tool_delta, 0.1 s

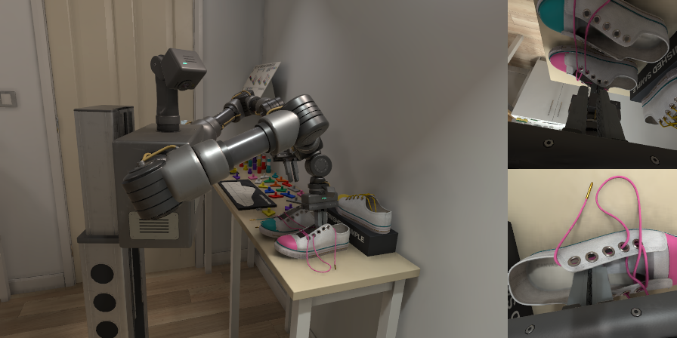R 230 436 942, 9 97 -21, -91 0 -41, 2. L 151 307 1089, 18 82 -55, 95 0 31, 12. Base. Camera 507, 1 25 97, 100 -4 0

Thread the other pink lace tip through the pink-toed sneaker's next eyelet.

R501478501499500505498 L499501501500500500500 B500500500
